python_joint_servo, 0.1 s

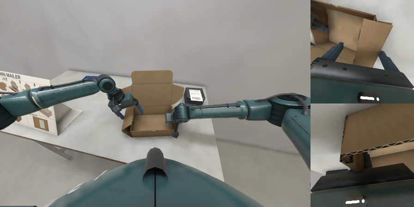R joints 76 34 -105 109 41 -68 88, 476 -104 22, 48 2 -88, -4 100 1, 9. L joints 77 45 -87 102 91 -68 57, 459 124 101, 2 -34 -94, -5 94 -34, 107. Torso joints 399. Base. Head 0 45. Camera 108 0 529, 71 0 -70, 0 -100 0
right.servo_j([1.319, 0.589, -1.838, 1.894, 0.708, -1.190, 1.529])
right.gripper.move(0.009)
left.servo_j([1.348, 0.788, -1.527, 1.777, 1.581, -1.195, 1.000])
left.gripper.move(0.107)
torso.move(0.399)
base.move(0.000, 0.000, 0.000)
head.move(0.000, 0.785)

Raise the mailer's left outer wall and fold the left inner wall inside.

right.servo_j([1.292, 0.587, -1.855, 1.880, 0.643, -1.170, 1.556])
right.gripper.move(0.006)
left.servo_j([1.341, 0.818, -1.525, 1.780, 1.583, -1.199, 0.971])
torso.move(0.398)
